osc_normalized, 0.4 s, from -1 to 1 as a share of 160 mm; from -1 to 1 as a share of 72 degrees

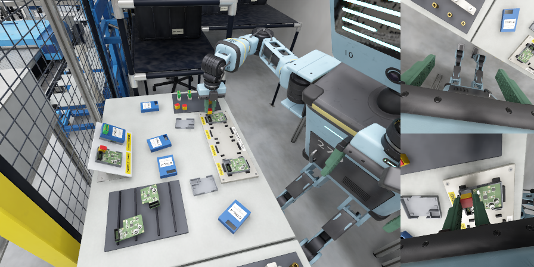R 289 -494 57, 0 0 -100, -96 29 0, 20. L 354 93 297, 0 0 -100, 0 -100 0, 110. Base. Camera 699 112 624, -37 -61 -70, -87 49 3

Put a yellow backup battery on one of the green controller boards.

[-0.001, 0.005, -0.012, 0.000, 0.000, 0.000, 0.80, 0.000, 0.000, 0.000, 0.000, 0.000, 0.000, -1.00, 0.000, 0.000, 0.000]
